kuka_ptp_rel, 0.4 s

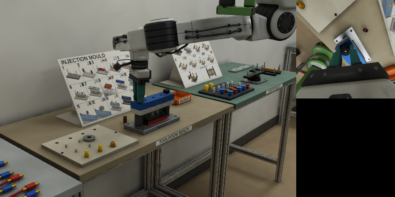R joints -45 85 101 93 -84 -79 84, 808 -28 138, 0 0 -100, 73 -68 0, 27. Torso joints 528. Base. Camera 229 1244 570, 37 -88 -30, -92 -40 2

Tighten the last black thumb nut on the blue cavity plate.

PTP_REL {A1 0.40, A2 1.44, A3 1.62, A4 -0.10, A5 -1.34, A6 1.67, A7 36.91}
GRIP(15.0)
